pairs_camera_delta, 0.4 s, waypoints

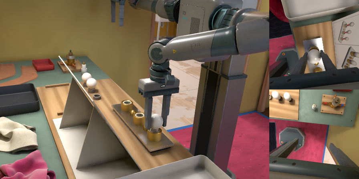R -105 -404 1627, -4 92 39, -39 -37 84, 128. L 73 119 946, -5 92 39, -92 11 -38, 50. Base. Camera 567, 4 -92 -39

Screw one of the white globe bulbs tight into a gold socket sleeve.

R: position x=+0 y=+0 z=+0 rotation rx=+0.0 ry=+0.0 rz=+0.1 | L: position x=-1 y=+2 z=+2 rotation rx=-2.7 ry=+55.0 rz=+23.1 grip=-3 | base forward=+0 left=+0 turn_left=+0.0
